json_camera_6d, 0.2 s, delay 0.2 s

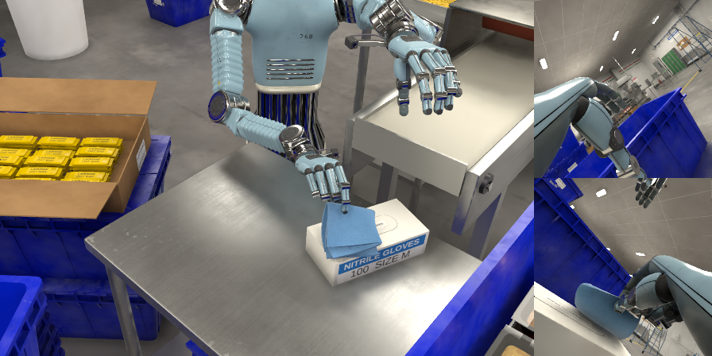R 157 63 1165, 21 97 -12, 21 -16 -97, 0, tips 19 90 122, 17 110 128, 7 68 77, -10 65 57, -22 62 51. L 265 -125 957, 7 99 10, -11 -9 99, 108, tips 16 -23 126, 25 -155 128, 6 -155 127, -11 -156 122, -28 -156 103. Camera 881, 0 -79 -61
{"right": {"position": [0.157, 0.063, 1.165], "rotation": [0.956, -0.179, 0.233, 0.205, -0.159, -0.966], "gripper": 0.000, "thumb": [0.019, 0.090, 0.122], "index": [0.017, 0.110, 0.128], "middle": [0.007, 0.068, 0.077], "ring": [-0.010, 0.065, 0.057], "little": [-0.022, 0.062, 0.051]}, "left": {"position": [0.265, -0.125, 0.957], "rotation": [-0.992, 0.075, -0.099, -0.105, -0.091, 0.990], "gripper": 0.108, "thumb": [0.016, -0.023, 0.126], "index": [0.025, -0.155, 0.128], "middle": [0.006, -0.155, 0.127], "ring": [-0.011, -0.156, 0.122], "little": [-0.028, -0.156, 0.103]}}

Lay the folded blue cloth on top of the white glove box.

{"right": {"position": [0.149, 0.068, 1.190], "rotation": [0.956, -0.175, 0.236, 0.217, -0.118, -0.969], "gripper": 0.000, "thumb": [0.017, 0.091, 0.123], "index": [0.018, 0.099, 0.126], "middle": [0.007, 0.068, 0.075], "ring": [-0.010, 0.065, 0.059], "little": [-0.021, 0.062, 0.053]}, "left": {"position": [0.265, -0.125, 0.957], "rotation": [-0.992, 0.076, -0.099, -0.105, -0.091, 0.990], "gripper": 0.108, "thumb": [0.016, -0.023, 0.126], "index": [0.024, -0.155, 0.128], "middle": [0.006, -0.155, 0.127], "ring": [-0.011, -0.156, 0.122], "little": [-0.028, -0.156, 0.103]}}
